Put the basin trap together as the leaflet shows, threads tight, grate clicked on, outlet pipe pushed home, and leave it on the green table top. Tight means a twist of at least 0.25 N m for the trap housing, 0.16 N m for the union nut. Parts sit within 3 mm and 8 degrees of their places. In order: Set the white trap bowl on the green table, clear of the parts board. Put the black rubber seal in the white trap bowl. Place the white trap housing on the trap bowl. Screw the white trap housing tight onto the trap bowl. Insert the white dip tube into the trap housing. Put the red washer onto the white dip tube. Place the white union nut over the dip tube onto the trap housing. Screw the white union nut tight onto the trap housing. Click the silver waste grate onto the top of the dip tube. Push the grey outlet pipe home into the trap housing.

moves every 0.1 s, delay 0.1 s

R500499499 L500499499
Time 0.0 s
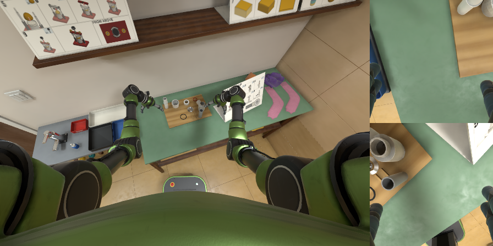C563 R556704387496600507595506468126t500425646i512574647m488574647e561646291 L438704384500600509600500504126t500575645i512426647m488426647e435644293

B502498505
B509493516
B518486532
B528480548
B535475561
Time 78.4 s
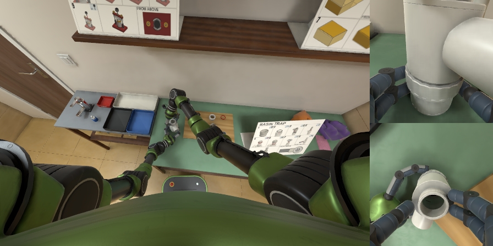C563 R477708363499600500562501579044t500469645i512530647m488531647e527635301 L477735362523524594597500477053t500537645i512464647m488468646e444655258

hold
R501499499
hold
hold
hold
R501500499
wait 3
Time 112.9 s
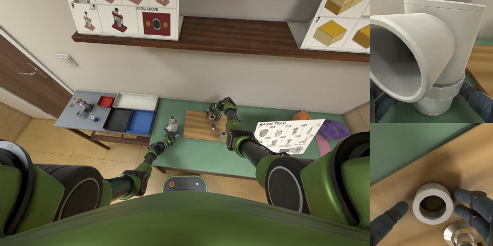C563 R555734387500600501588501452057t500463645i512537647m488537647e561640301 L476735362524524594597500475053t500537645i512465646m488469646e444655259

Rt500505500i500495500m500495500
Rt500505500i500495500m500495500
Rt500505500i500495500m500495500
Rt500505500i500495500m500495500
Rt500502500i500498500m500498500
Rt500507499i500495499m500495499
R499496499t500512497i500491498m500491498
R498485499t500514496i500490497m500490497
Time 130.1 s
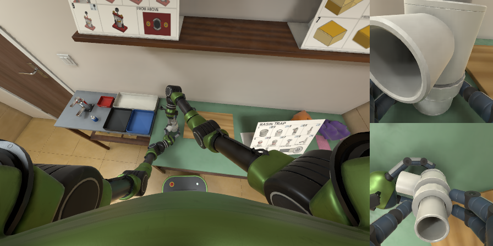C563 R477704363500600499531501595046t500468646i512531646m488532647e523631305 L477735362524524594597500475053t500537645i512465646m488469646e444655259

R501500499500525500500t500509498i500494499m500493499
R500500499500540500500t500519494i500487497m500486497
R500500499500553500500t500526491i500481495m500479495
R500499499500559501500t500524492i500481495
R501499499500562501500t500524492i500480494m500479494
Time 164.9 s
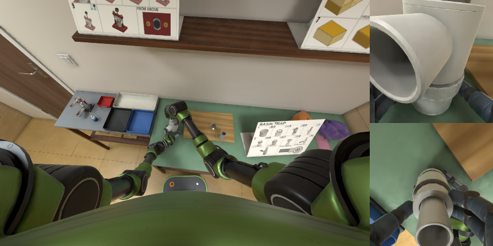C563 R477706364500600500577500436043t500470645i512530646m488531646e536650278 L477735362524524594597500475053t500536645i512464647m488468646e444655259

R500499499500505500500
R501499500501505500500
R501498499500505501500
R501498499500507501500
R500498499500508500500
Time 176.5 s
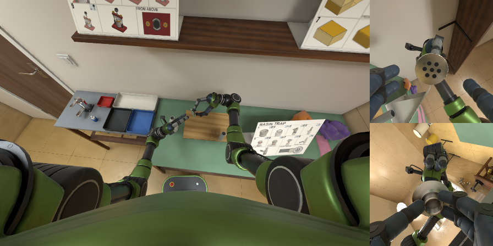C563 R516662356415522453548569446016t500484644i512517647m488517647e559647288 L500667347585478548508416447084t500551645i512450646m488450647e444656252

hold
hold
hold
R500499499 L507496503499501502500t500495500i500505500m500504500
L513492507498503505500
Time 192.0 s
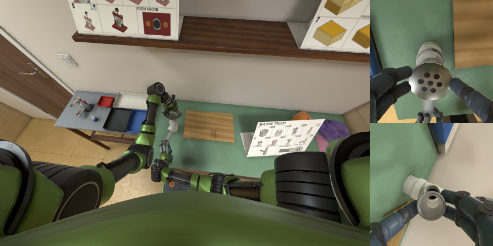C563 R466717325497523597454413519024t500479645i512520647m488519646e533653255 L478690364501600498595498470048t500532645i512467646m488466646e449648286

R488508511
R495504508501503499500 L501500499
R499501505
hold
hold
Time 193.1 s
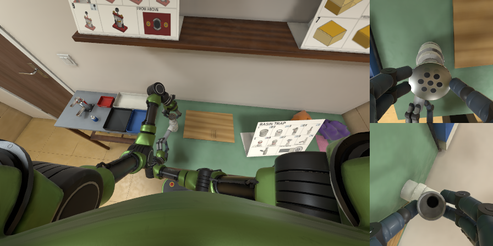C563 R462720330504520598454414520024t500479645i512520647m488519646e524651258 L478690364501600498595498470048t500532645i512467646m488466646e449648286

R504500505
R504500506500500500500
R504499506
R504499506
R504499505
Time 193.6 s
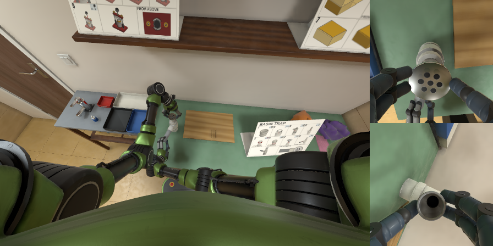C563 R464720332505520598454414520024t500479645i512520647m488519646e524651259 L478690364501600498595498470048t500532645i512467646m488466646e449648286

R504499505
R504499505
R504499506
R504500506
R504500506
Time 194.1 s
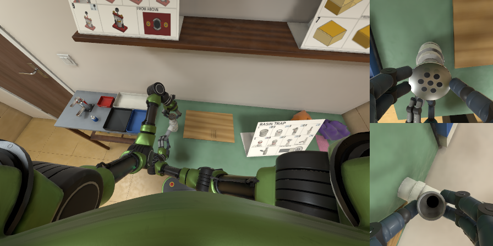C563 R465720335505520598454414520024t500479645i512520647m488519646e525651259 L478690364501600498595498470048t500532645i512467646m488466646e449648286

R504500506
R504499506
R504499506
R503499505
hold
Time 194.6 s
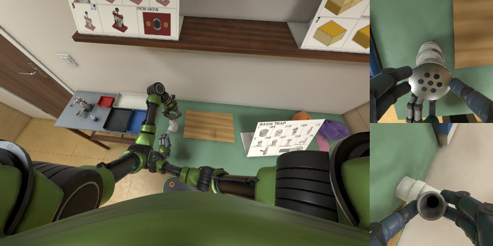C563 R466720337505520598454414520024t500479645i512520647m488519646e526651260 L478690364501600498595498470048t500532645i512467646m488466647e449648286

R502500502
hold
hold
R500499499 L501499499
hold
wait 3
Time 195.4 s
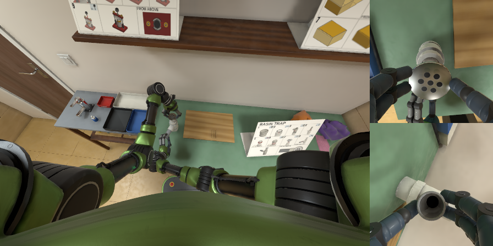C563 R466720338505520598454414520024t500479645i512520647m488519646e526651260 L478690364501600498595498470048t500532645i512467646m488466647e449648286

R501499499
Rt500507498i500493498m500494498 Lt500491499i500508499m500508499
Rt500501500i500499500m500499500 Lt500498500i500501500m500501500
Rt500499500i500501500m500501500 Lt500501500i500499500m500499500
Rt500498500i500503500m500503500 Lt500502500i500497500m500497500
Rt500497500i500504500m500504500 Lt500503500i500497500m500497500
Rt500494500i500507500m500508500 Lt500506500i500494500m500494500
Rt500485500i500514500m500515500 Lt500515500i500486500m500487500
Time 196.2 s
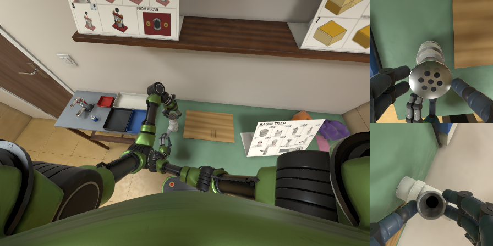C563 R466720338505520598454414520033t500474645i512525647m488524647e526651260 L478690364501600498595498470057t500537645i512463646m488462647e449648286

Rt500486500i500514500m500514500 Lt500514500m500488500
Rt500491500 Li500491500
Lt500504500
hold
hold
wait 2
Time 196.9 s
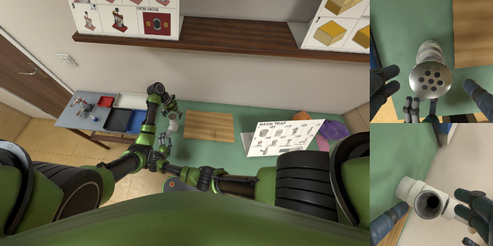C563 R466720338505520598454414520059t500461645i512538647m488538647e526651260 L478690364501600498595498470083t500551645i512451646m488451647e449648286

hold
hold
R501500499
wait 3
R499500495 L500495499
R497499490 L500490500501500500500
R494499481 L500480504503500499500
R492496473 L499474510506500498500
R497488465 L498473522513500497500
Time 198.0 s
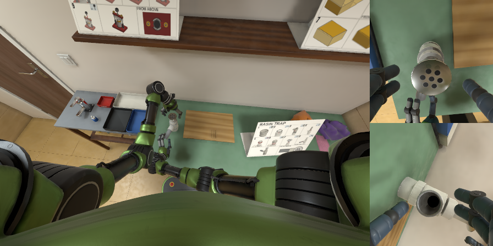C563 R465720333505520598454414520059t500461645i512538647m488538647e525651258 L478686365502600500595498470083t500551645i512451646m488451647e449647286

R504478460 L496477535520500495500
R514468459 L495482544525500493500
R521462460 L494485547526500493500
R526459462 L495489542524499493500
R527458464 L496492533519499495500
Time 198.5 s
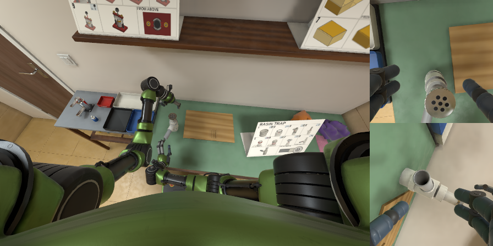C563 R469709318504521598454414520060t500461645i512538647m488538647e539655252 L476678382510595529595499469083t500551645i512451646m488451647e447647288

R524463469 L497495521513499497500
R519470475
R512481484
hold
R503495496
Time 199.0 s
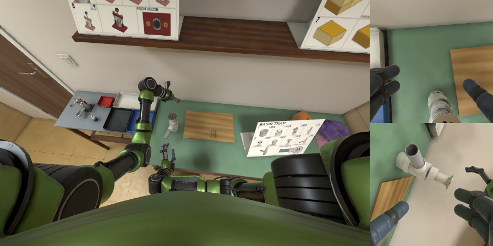C563 R475698309504520598454414520060t500461645i512538647m488538647e549656250 L475677387512591539595500470083t500551645i512451646m488451647e446647287

hold
R501499499
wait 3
L501499499
hold
hold
L501499498
hold
hold
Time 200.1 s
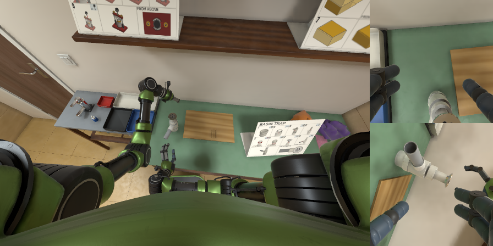C563 R476698309505520598454414520060t500461645i512538647m488538647e550656250 L475677387512591539595500470083t500551645i512451646m488451647e446647287

L501499499
hold
hold
hold
hold
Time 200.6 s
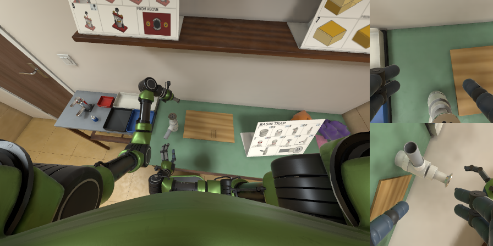C563 R476698309505520598454414520060t500461645i512538647m488538647e550656250 L475677387512591539595500470083t500551645i512451646m488451647e446647287

hold
hold
hold
hold
hold
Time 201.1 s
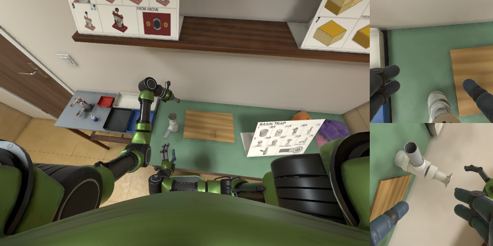C563 R476698309505520598454414520060t500461645i512538647m488538647e550656250 L475677387512591539595500470083t500551645i512451646m488451647e446647287

done
